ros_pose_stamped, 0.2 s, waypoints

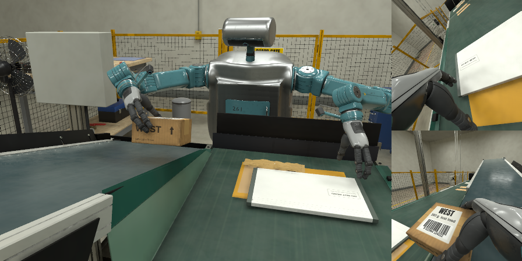R 754 -204 196, 5 70 -71, 99 8 14, 96, tips 15 -14 121, 21 110 120, 4 110 122. L 570 363 47, -5 -2 -100, -93 -37 5, 96, tips 15 12 123, 21 -106 124, 4 -106 125. Camera 1557 128 462, -92 -24 -32, -26 97 0
right_pose: {position: {x: 0.7540, y: -0.2042, z: 0.1963}, orientation: {x: -0.608, y: -0.697, z: -0.301, w: 0.231}}
right_gripper: {position: 0.0960}
right_thumb: {thumb_x: 0.0152, thumb_y: -0.0143, thumb_z: 0.1210}
right_index: {index_x: 0.0210, index_y: 0.1102, index_z: 0.1204}
right_middle: {middle_x: 0.0045, middle_y: 0.1098, middle_z: 0.1222}
left_pose: {position: {x: 0.5697, y: 0.3629, z: 0.0473}, orientation: {x: 0.829, y: -0.559, z: -0.013, w: 0.022}}
left_gripper: {position: 0.0960}
left_thumb: {thumb_x: 0.0152, thumb_y: 0.0120, thumb_z: 0.1231}
left_index: {index_x: 0.0212, index_y: -0.1057, index_z: 0.1242}
left_middle: {middle_x: 0.0041, middle_y: -0.1062, middle_z: 0.1253}

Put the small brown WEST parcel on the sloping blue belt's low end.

right_pose: {position: {x: 0.7612, y: -0.2541, z: 0.1872}, orientation: {x: -0.606, y: -0.700, z: -0.306, w: 0.223}}
right_gripper: {position: 0.0941}
right_thumb: {thumb_x: 0.0144, thumb_y: -0.0052, thumb_z: 0.1230}
right_index: {index_x: 0.0200, index_y: 0.0980, index_z: 0.1241}
right_middle: {middle_x: 0.0052, middle_y: 0.1023, middle_z: 0.1237}
left_pose: {position: {x: 0.5701, y: 0.3631, z: 0.0474}, orientation: {x: 0.829, y: -0.559, z: -0.012, w: 0.022}}
